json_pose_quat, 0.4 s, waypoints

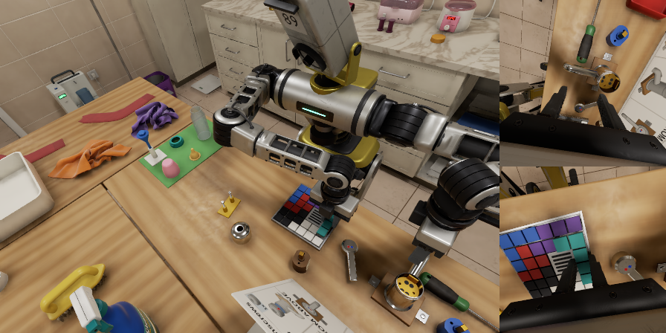R 281 162 38, 0 0 -100, 1 100 0, 24. L 296 365 157, 0 0 -100, 100 -1 0, 57. Base. Camera 665 299 714, -45 -50 -74, -63 76 -13
{"right": {"position": [0.281, 0.162, 0.038], "rotation": [0.000, -0.006, -1.000, 0.000], "gripper": 0.024}, "left": {"position": [0.296, 0.365, 0.157], "rotation": [0.001, 0.712, 0.703, 0.002], "gripper": 0.057}, "base": [0.000, 0.000, 0.000]}

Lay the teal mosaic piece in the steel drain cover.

{"right": {"position": [0.282, 0.163, 0.028], "gripper": 0.014}, "left": {"rotation": [-0.002, 0.712, 0.702, -0.001]}, "base": [-0.001, 0.000, 0.001]}
